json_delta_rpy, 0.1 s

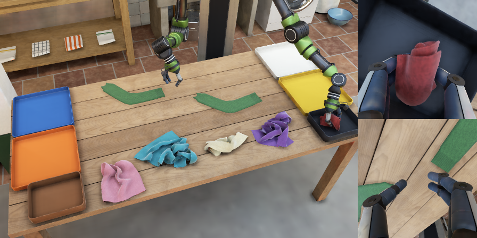R 501 -257 133, 0 0 -100, -50 -87 0, 40, tips 0 -29 145, 12 28 147, -12 28 147. L 664 629 29, 30 28 -91, 69 -73 0, 18, tips 0 16 144, 12 -18 146, -12 -18 146. Base. Camera 1912 -125 1393, -67 -5 -74, -6 100 0

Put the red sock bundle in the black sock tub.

{"left": {"grip": 0.60, "thumb": {"thumb_x": 0.0, "thumb_y": 21.2, "thumb_z": -0.9}, "index": {"index_x": 0.0, "index_y": -19.2, "index_z": -0.9}, "middle": {"middle_x": 0.0, "middle_y": -19.2, "middle_z": -0.9}}}
